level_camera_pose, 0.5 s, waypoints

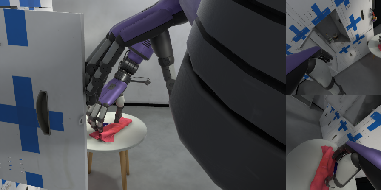R -151 581 1143, -8 100 5, -61 -1 -80, 103, tips 24 17 217, 37 146 219, 7 146 219, -22 147 213, -48 151 191. L -8 195 559, 0 100 0, 100 0 5, 168, tips 26 18 216, 37 -182 218, 7 -183 219, -22 -184 213, -49 -181 180. Camera 1010, 2 33 94, 100 -6 0
R462645536492600505439499420103t500500500i500500500m500500500r500500500l500500500 L498549390500600500600500505168t500500500i500500500m500500500r500500500l500500500

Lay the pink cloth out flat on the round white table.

R476646526491600503439497420102t505501501
